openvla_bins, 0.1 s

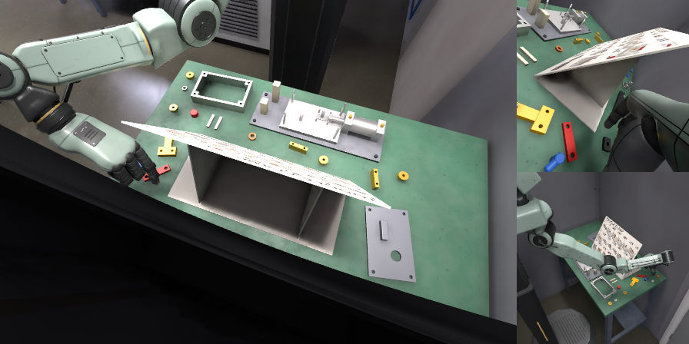R -289 -1 563, -4 54 84, 94 31 -15, 64, tips 19 -1 149, 19 112 150, 8 53 89, -13 48 79. Base. Camera 1405, -1 -40 -92

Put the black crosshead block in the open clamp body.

130 132 127 127 127 127 111 128 131 128 128 125 127 128 128 128 128 128 128 128 128 128
